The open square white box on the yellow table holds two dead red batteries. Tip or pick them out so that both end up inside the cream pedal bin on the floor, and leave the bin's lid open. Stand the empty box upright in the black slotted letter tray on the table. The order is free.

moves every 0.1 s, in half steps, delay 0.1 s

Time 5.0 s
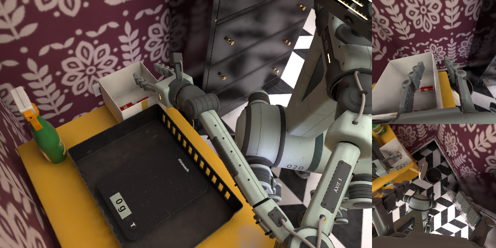C555 R518574453466594497513508599116e590558508 L480644396445537575581500559055e559634279

hold
L500500500500500500460
L500500500500500500460
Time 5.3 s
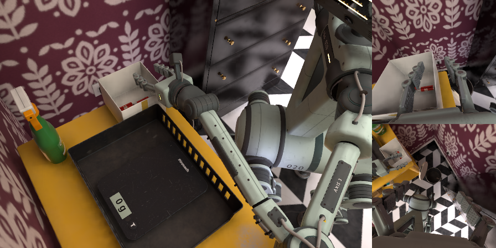C555 R518574453466594497513508599116e590558508 L480644396445537575581500559055e559634279

L500500500500500500460
hold
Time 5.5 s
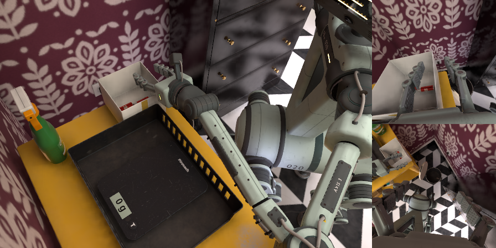C555 R518574453466594497513508599116e590558508 L480644396445537575581500559047e559634279

L500500500500500500460
L500500500500500500465
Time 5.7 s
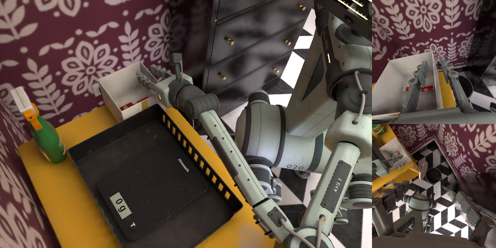C555 R518574453466594497513508599116e590558508 L480644396445537575581500559021e559634279

hold
hold
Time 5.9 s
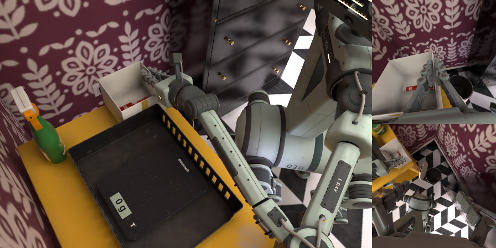C555 R518574453466594497513508599116e590558508 L480644396445537575581500559002e559634279

hold
hold
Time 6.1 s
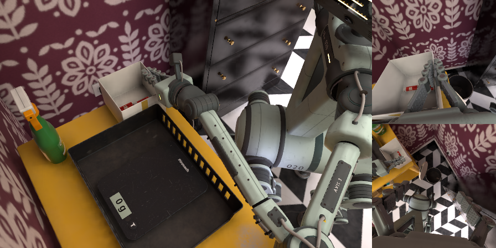C555 R518574453466594497513508599116e590558508 L480644396445537575581500559002e559634279

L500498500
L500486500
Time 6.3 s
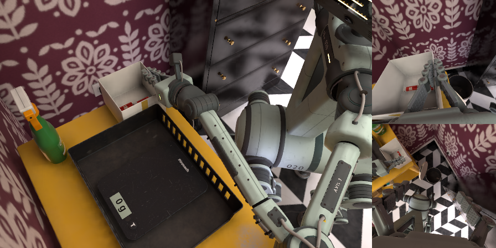C555 R518574453466594497513508599116e590558508 L480644396445537575581500559002e559634279

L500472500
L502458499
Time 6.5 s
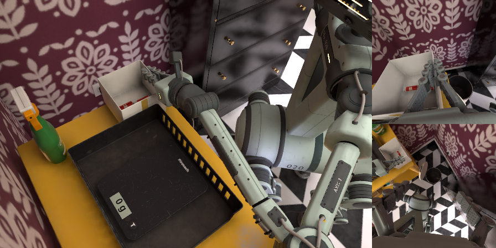C555 R518574453466594497513508599116e590558508 L480641396445538575581500559002e558634279

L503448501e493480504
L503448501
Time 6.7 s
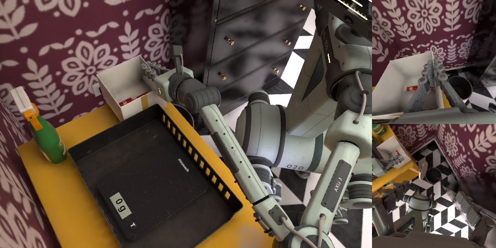C555 R518574453466594498513507599116e590558508 L481635396445537575581500559007e558632280

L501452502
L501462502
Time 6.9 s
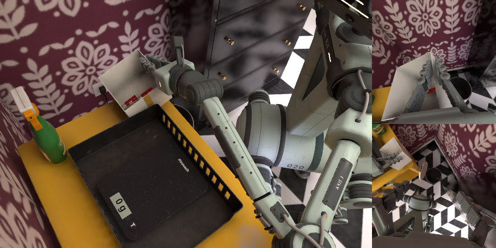C555 R518574453466594498513507599116e590558508 L481630396445538575581500559011e557630280

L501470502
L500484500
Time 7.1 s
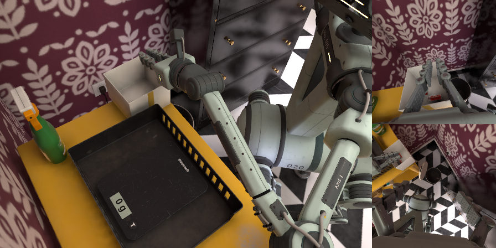C555 R518574453466594497513507599116e590558508 L481627397445538575581500559011e556629281

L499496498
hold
